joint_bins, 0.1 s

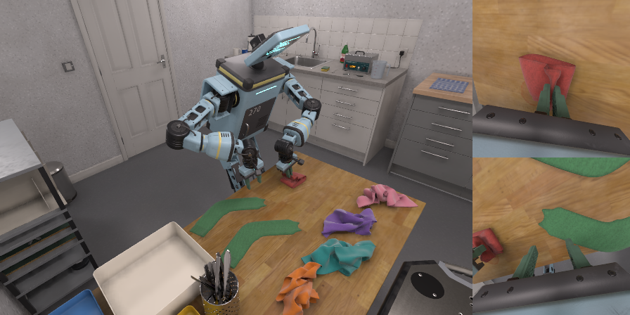R joints 87 78 -90 128 75 -68 63, 342 -327 863, 3 14 -99, -20 -97 -14, 55. L joints 92 -14 -105 70 75 -92 81, 389 -90 808, 3 29 -96, -12 -95 -30, 7. Torso joints 459. Base. Camera 999 -1062 1651, -61 58 -54, 71 70 -4

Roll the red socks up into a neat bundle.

128 128 128 128 128 128 128 128 126 124 125 122 127 128 123 17 128 128 128 128
